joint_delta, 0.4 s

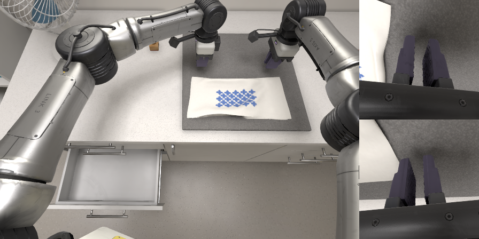R joints 89 8 -103 33 -79 86 -85, 708 -162 963, -8 -3 -100, 95 31 -8, 14. L joints 83 15 -88 61 88 -89 -25, 638 78 962, -8 -3 -100, 95 30 -8, 14. Torso joints 338. Base. Camera 212 18 1461, 34 12 -93, 32 -95 0

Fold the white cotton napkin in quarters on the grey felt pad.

R557628511762486492446514 L531489511512493474361538 B500500500
